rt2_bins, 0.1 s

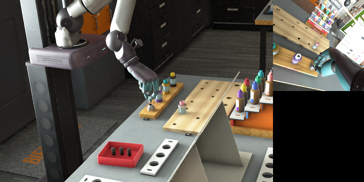R 510 -159 73, -1 3 -100, 100 -8 -1, 4, tips 15 36 124, 24 56 125, 6 54 125, -10 42 58, -22 41 53. Base. Camera 1266 -1505 733, -48 79 -38, 87 49 -8

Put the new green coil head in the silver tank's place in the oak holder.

0 129 128 128 128 128 126 255 128 129 128 128 127 128 128 128 128 128 128 128 128 128 128 128 128 128
